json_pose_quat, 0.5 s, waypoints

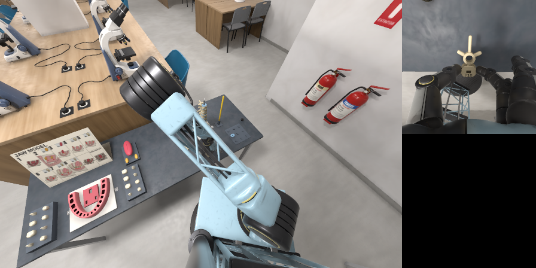R 424 236 88, 2 -3 -100, 59 -80 4, 30, tips 0 -29 175, 30 100 175, 0 25 177, -30 101 174. Camera 9 215 998, 54 9 -84, 16 -99 0
{"arm": {"position": [0.424, 0.236, 0.088], "rotation": [0.017, 0.950, 0.313, 0.005], "gripper": 0.030, "thumb": [0.000, -0.029, 0.175], "index": [0.030, 0.100, 0.175], "middle": [0.000, 0.025, 0.177], "ring": [-0.030, 0.101, 0.174]}}

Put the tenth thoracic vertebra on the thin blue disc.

{"arm": {"position": [0.515, 0.278, 0.254], "rotation": [0.015, 0.947, 0.322, 0.012], "gripper": 0.015, "thumb": [0.000, -0.016, 0.171], "index": [0.030, 0.099, 0.175], "middle": [0.000, 0.007, 0.171]}}
